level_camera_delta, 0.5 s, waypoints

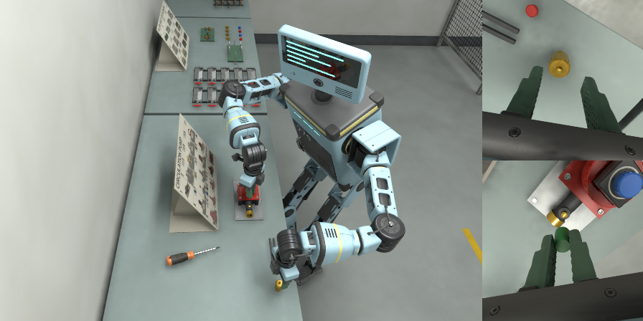R 85 1121 957, 0 100 0, 50 0 87, 16. L 187 1178 627, 1 100 0, 31 0 -95, 44. Base. Camera 1260, 3 70 71, 100 -4 0

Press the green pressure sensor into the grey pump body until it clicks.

R500546500500501500493 L500500500 B500500500
